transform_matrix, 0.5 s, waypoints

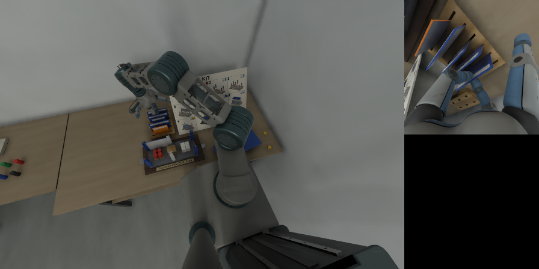R 583 241 91, 2 -21 -98, 100 -1 2, 0, tips 0 -9 157, 113 0 147, 0 9 157, -113 0 147. Base. Head -17 62. Camera 2 145 786, 45 -14 -88, -29 -96 0
matrix: 0.010 1.000 0.020 0.583 0.979 -0.006 -0.205 0.241 -0.205 0.022 -0.978 0.091; gripper: 0.000; thumb: 0.000 -0.009 0.157; index: 0.113 0.000 0.147; middle: 0.000 0.009 0.157; ring: -0.113 0.000 0.147
base: 0.000 0.000 0.000
head: -0.295 1.081

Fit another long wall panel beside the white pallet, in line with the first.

matrix: -0.113 0.992 0.053 0.577 0.978 0.120 -0.171 0.256 -0.176 0.033 -0.984 0.131; thumb: 0.000 0.013 0.141; index: 0.101 0.000 0.154; middle: 0.000 -0.025 0.130; ring: -0.101 0.000 0.154
